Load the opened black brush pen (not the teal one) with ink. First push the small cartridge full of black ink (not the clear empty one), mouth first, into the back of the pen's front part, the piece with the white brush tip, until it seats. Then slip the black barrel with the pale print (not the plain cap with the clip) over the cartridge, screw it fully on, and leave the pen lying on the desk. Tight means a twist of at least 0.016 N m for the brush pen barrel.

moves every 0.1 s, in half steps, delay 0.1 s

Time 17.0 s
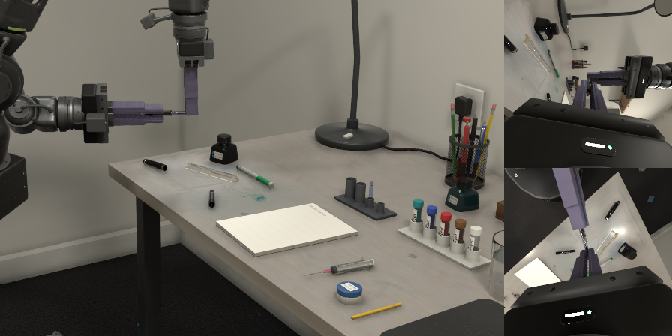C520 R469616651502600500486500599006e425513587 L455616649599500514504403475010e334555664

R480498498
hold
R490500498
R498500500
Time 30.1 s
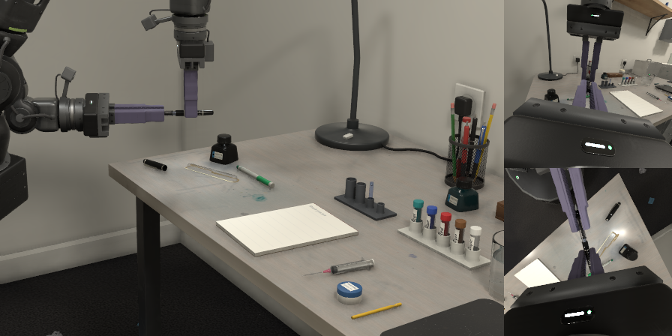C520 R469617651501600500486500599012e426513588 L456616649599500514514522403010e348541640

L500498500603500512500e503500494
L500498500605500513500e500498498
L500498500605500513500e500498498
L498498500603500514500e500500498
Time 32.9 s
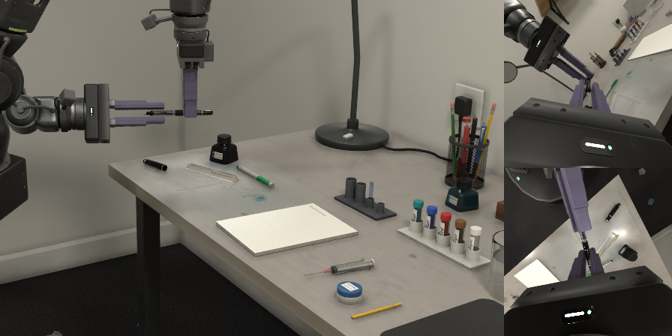C520 R469617651500600500486500599012e426513588 L456616650599501515508585448017e336554662

L498498498395502485500e459570549
L496498499395500485500
L496498499395500485500
L498498498395502485500e462588528
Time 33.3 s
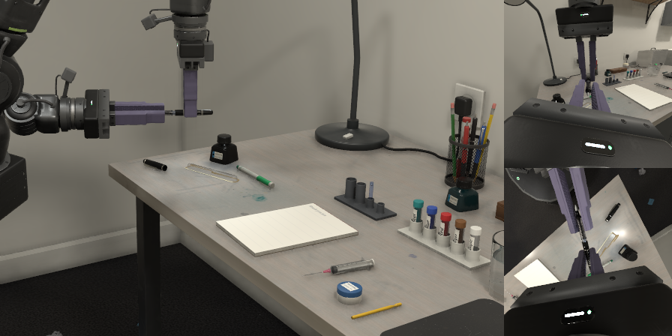C520 R469617651500600500486500599012e426513587 L456616650599501515515518403017e327568672

L498498500395500485500
L496498499395500485500e463598512
L496498497397500486500
L498496500397500486500
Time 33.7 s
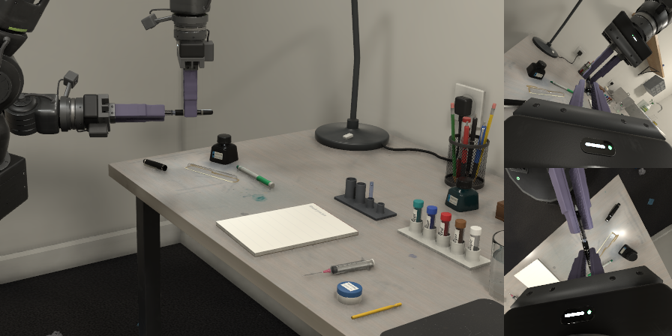C520 R469617651500600500486500599012e426513588 L456616650599501515512439422017e318588677

L498498498395500485500e479568492
L498498498395500485500e492526497
L498498498395500485500e500502500
L498498498395500485500e500498500
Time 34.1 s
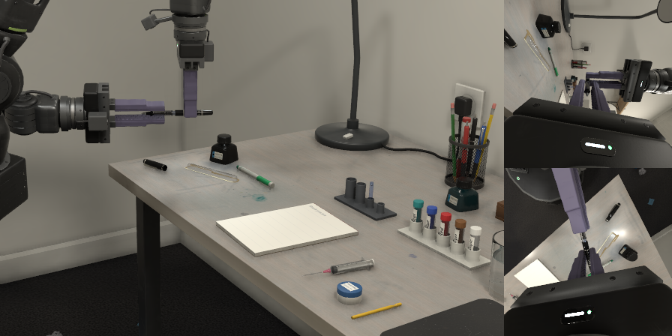C520 R469617651500600500486500599012e426513588 L456615650599500515502400491017e314601676

L496498499395500485500e500498500
L496498499395500485500e500500500
L498498498395500487500e502498500
L498498498401500486497e502496500
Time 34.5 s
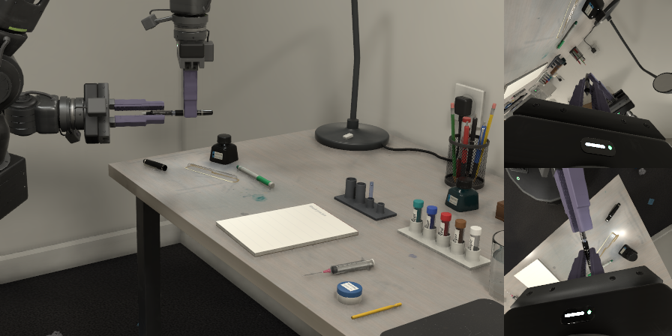C520 R469617651500600500486500599012e426513588 L456615650599500515490426566017e313601676

L498498500437500491500
L498500500476500498500
L498500498494500499497e502498500
L498496498500502500497e502496500
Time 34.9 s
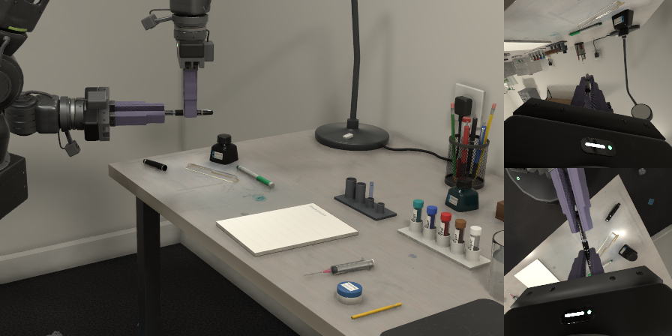C520 R469617651500600500486500599012e426513588 L456616650599500515487458590013e313602675

L498498500500500500497e498498502
hold
L498498500502500500497
hold
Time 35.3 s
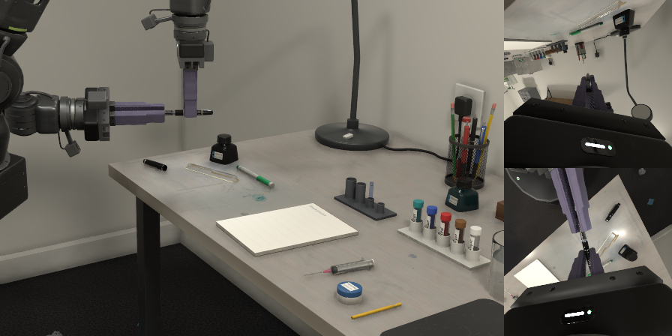C520 R469617651500600500486500599012e426513588 L456616650599500514487458590011e314602675

hold
hold
L498498500544500504500
L498498500592500510500
